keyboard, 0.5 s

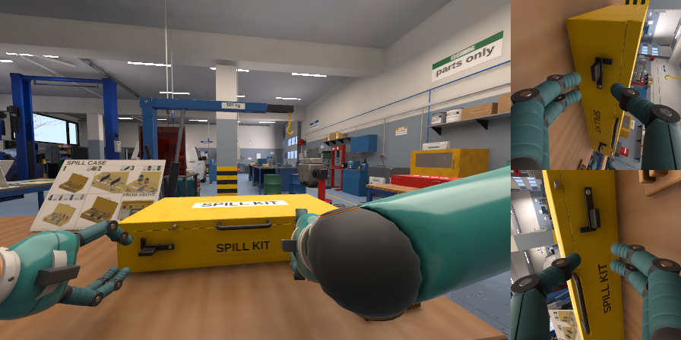R 90 167 341, 5 40 91, -2 92 -40, 35, tips 0 -27 145, 12 26 147, -12 25 147. L -246 173 300, 11 37 92, 5 -93 37, 35, tips 0 26 145, 12 -26 147, -12 -25 146. Base. Head -8 3. Camera 1110, 0 5 100, 100 0 0

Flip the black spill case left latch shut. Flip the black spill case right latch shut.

R> d28 f7 w6 i2 e3
